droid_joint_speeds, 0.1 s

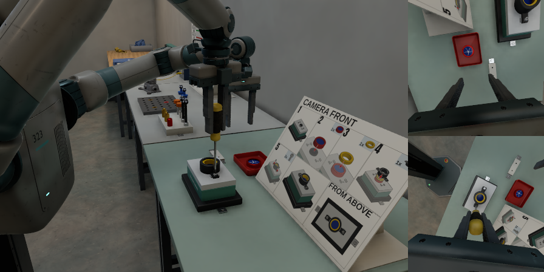R joints 143 -7 -127 88 -27 66 119, 508 113 224, 0 0 -100, 85 53 0, 29. L joints 103 55 -89 93 98 -101 -37, 616 396 137, 0 0 -100, -97 -26 0, 75. Torso joints 603. Base. Camera 449 -660 511, 3 93 -37, 100 -4 -1

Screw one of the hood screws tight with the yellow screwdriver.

[-0.08, 0.09, 0.19, -0.03, -0.19, 0.16, -0.59, 0.85, 0.00, 0.00, 0.00, 0.01, 0.00, 0.00, 0.01, 0.42, 0.000, 0.000, 0.000, 0.00]
